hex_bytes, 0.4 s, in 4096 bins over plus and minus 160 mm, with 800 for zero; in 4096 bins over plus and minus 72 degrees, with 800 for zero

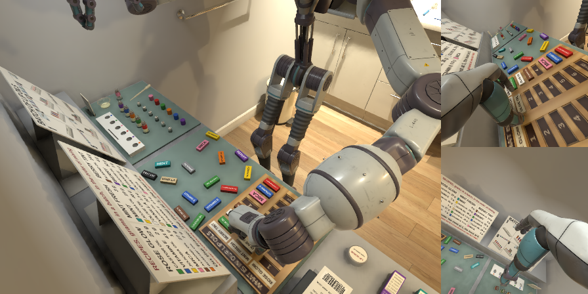R -277 235 710, 0 100 0, -71 0 -70, 119, tips 21 -13 152, 30 130 154, 6 130 155. L 42 718 342, 0 100 0, 67 0 -74, 43, tips 22 -15 153, 21 -101 155, 9 -54 89. Camera 782, -3 71 70, 100 4 0

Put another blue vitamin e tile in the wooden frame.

7FF7FF8008008008000008008008008008008008008008007BB4C674B7FC7FF7C7A0E8008008008008008008007FE80D
